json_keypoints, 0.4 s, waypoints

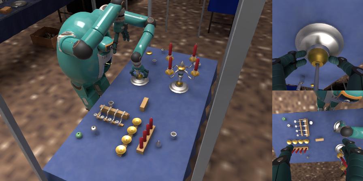R 338 -156 1219, 0 0 -100, 0 100 0, 126, tips 0 -75 146, 12 74 147, -12 74 147. L 336 117 799, -3 34 -94, -97 -22 -5, 53, tips 0 35 134, 12 -35 135, -12 -35 134. Base. Camera 892 -1173 1883, -31 68 -66, 92 40 -2
{"right": {"points": [337.4, -155.5, 1338.8, 337.7, -228.6, 1218.9, 337.6, -82.5, 1218.8], "thumb": [0.0, -74.9, 145.6], "index": [11.5, 73.6, 146.7], "middle": [-11.5, 73.6, 146.7]}, "left": {"points": [339.9, 75.7, 911.3, 300.6, 108.6, 796.8, 372.0, 124.7, 800.4], "thumb": [0.0, 35.3, 133.5], "index": [11.5, -35.3, 135.0], "middle": [-11.5, -34.9, 134.3]}, "base": [0.0, 0.0, 0.000]}

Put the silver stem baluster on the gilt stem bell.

{"right": {"points": [336.3, -177.8, 1308.8, 336.6, -241.1, 1188.9, 336.6, -114.7, 1188.8], "thumb": [0.0, -61.6, 145.3], "index": [11.5, 59.7, 146.5], "middle": [-11.5, 59.7, 146.5]}, "left": {"points": [341.9, 71.1, 931.3, 302.4, 104.0, 816.8, 374.1, 120.2, 820.4], "thumb": [0.0, 35.4, 133.3], "index": [11.5, -35.7, 135.3], "middle": [-11.5, -34.6, 133.9]}, "base": [0.7, 0.6, -0.001]}
